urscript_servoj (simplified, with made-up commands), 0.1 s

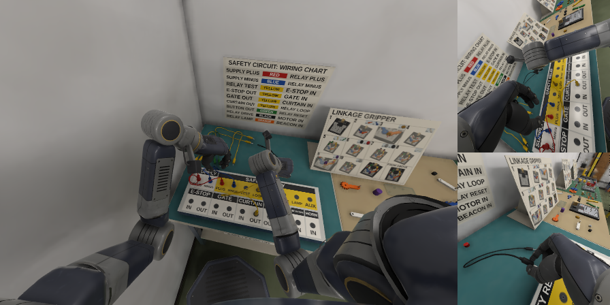R joints -28 8 23 101 -44 -91 108, 466 -298 104, 47 -5 -88, -19 -98 -5, 1, tips 15 36 124, 16 58 126, 7 45 63, -10 42 57, -22 41 51. L joints -17 37 -9 104 33 -110 -28, 411 -35 254, 0 2 -100, -29 96 2, 24, tips 15 -27 124, 24 -66 125, 6 -66 126, -10 -40 66, -21 -39 60. Torso joints 702. Base. Head -11 52. Camera 108 -15 707, 61 -12 -78, -19 -98 0
right: servoj([-0.4902, 0.1337, 0.4008, 1.7666, -0.7599, -1.5910, 1.8861])
right: rq_move(252)
right: set_thumb([0.015, 0.036, 0.124])
right: set_index([0.016, 0.058, 0.126])
right: set_middle([0.007, 0.045, 0.063])
right: set_ring([-0.010, 0.042, 0.057])
right: set_little([-0.022, 0.041, 0.051])
left: servoj([-0.2888, 0.6458, -0.1612, 1.8185, 0.5781, -1.9263, -0.4818])
left: rq_move(191)
left: set_thumb([0.015, -0.027, 0.124])
left: set_index([0.024, -0.066, 0.125])
left: set_middle([0.006, -0.066, 0.126])
left: set_ring([-0.010, -0.040, 0.066])
left: set_little([-0.021, -0.039, 0.060])
set_torso([0.702])
set_base([0.000, 0.000, 0.0000])
set_head([-0.1920, 0.8989])

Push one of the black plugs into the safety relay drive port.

right: servoj([-0.5840, -0.0115, 0.3225, 1.8987, -0.7826, -1.5586, 2.0518])
right: rq_move(255)
right: set_thumb([0.016, 0.045, 0.122])
right: set_index([0.017, 0.049, 0.123])
right: set_middle([0.007, 0.044, 0.063])
right: set_ring([-0.011, 0.042, 0.057])
right: set_little([-0.021, 0.041, 0.052])
left: servoj([-0.3461, 0.7702, -0.1315, 1.5654, 0.6799, -1.8971, -0.4759])
left: set_middle([0.006, -0.067, 0.125])
set_base([0.000, 0.000, 0.0002])
set_head([-0.1904, 0.8981])
